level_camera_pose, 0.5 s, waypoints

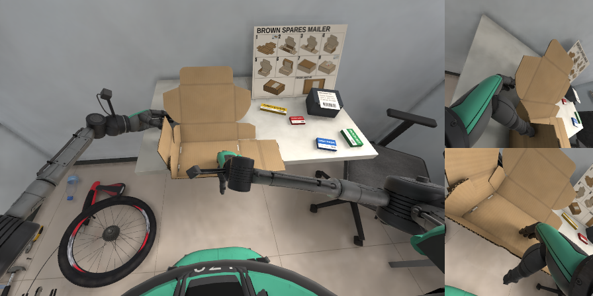R 1 516 272, -10 99 -2, -6 1 100, 96, tips 15 -12 123, 21 104 125, 4 105 125, -12 107 122, -28 104 102. L -196 452 460, 97 26 -2, 7 -36 -93, 96, tips 15 13 123, 21 -106 124, 4 -106 126, -12 -107 122, -28 -104 102. Base. Head -5 48. Camera 535, 1 80 60, 100 -1 0
R500629318490599498494501600096t500500500i500500500m500500500r500500500l500500500 L451613365597526498507464407096t500500500i500500500m500500500r500500500l500500500 B500500500 E500500

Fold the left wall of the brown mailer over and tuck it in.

R500631318490599494493505600096i500502499m501505501 L452613365597526498508464407096t501498500i500500501
